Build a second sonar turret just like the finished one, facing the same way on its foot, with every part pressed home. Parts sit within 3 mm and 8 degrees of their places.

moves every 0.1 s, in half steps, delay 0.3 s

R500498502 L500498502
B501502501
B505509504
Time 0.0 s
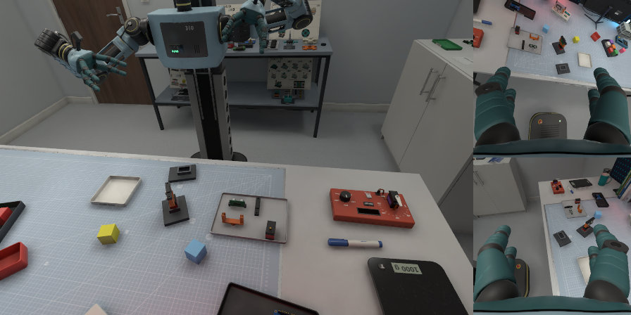C539 R393565454585544471467501405112t519434631i519566631m481566631r481434631e334586530 L505549469467566432406468514112t519566631i519434631m481434631r481566631e568547557

B511517507
B517526511
B521534514
B525541517
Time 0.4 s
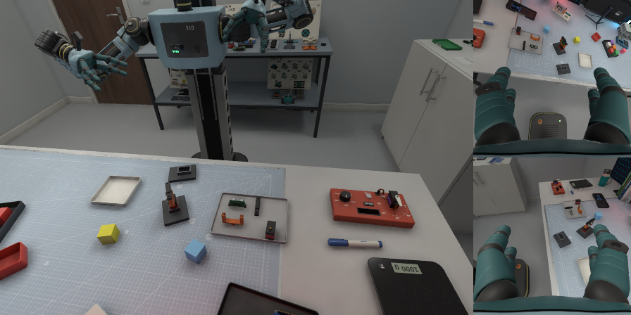C539 R395565452586543472468501405112t519434631i519566631m481566631r481434631e336586528 L507548468468566432406468513112t519566631i519434631m481434631r481566631e570547556

B529547520
B532552522
B534556524
B535558525
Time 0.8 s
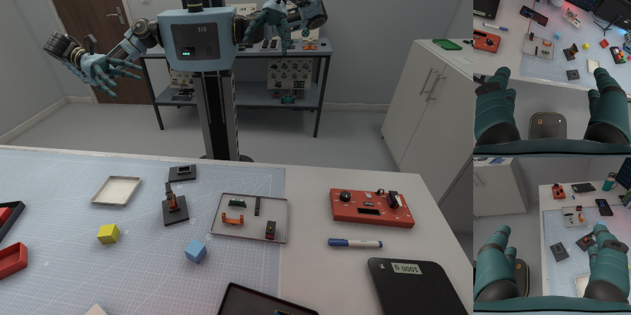C539 R414565437587544476472501404112t519434631i519566631m481566631r481434631e350586513 L526549458471566431406468509112t519566631i519434631m481434631r481566631e582547551

B536559525
B536559524
B535557524
R499500504 L499500504 B533554523
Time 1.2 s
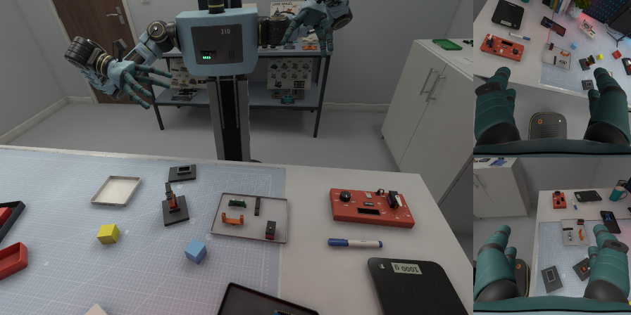C539 R446565417588544482479501402112t519434631i519566631m481566631r481434631e375586489 L556549446476566429405468502112t519566631i519434631m481434631r481566631e604547542

B530549521
B527543518
B523537516
B519530513
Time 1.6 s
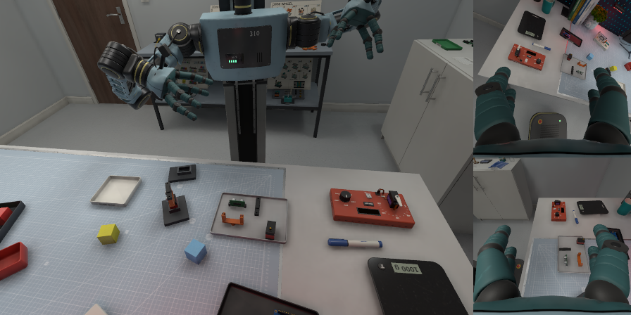C539 R478565399589544488486501401112t519434631i519566631m481566631r481434631e402586465 L586549435481566427405468496112t519566631i519434631m481434631r481566631e628547535

B513521509
B508512505
hold
hold
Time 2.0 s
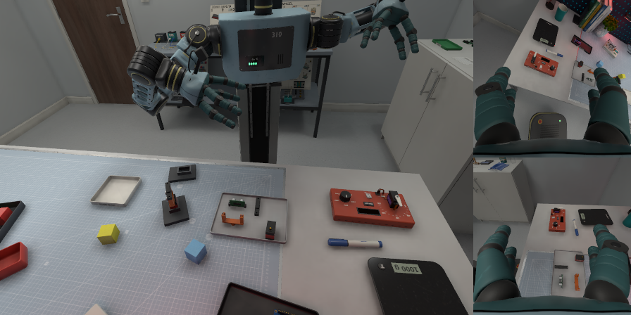C539 R499565389589544492491501400112t519434631i519566631m481566631r481434631e422586451 L605549430484566427406468491112t519566631i519434631m481434631r481566631e644547532

hold
hold
hold
R502502500 L502502500
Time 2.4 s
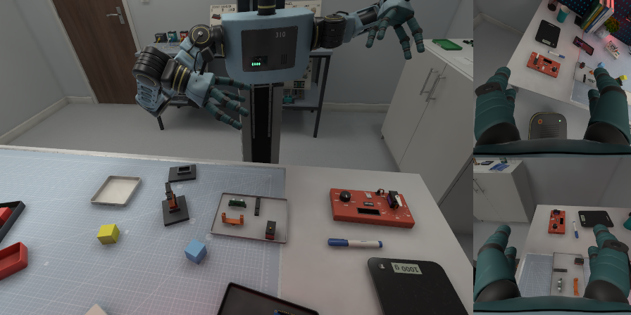C539 R501565388590544493491501400112t519434631i519566631m481566631r481434631e426586448 L607549430485566426406468491112t519566631i519434631m481434631r481566631e647547531

R500512502e500512500 L500512502e500512498
R497528504e500530500 L497528504e500530500
R497548504e500548500 L497548504e500546502
R500562502e500558502 L500562502e497556504
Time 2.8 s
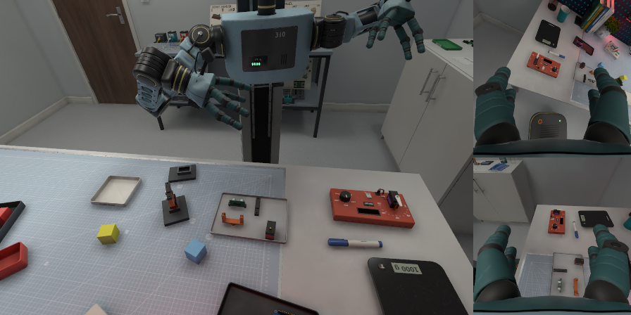C539 R501565388590544493491501400112t519434631i519566631m481566631r481434631e426586448 L607549430485566427406468491112t519566631i519434631m481434631r481566631e647547531

R500566502e499562504 L500566502e497558505
R500562502e500560502 L500562502e500558502
R500548502e501554496 L499548504e504556493
R500528502e501536494 L499528504e504542491
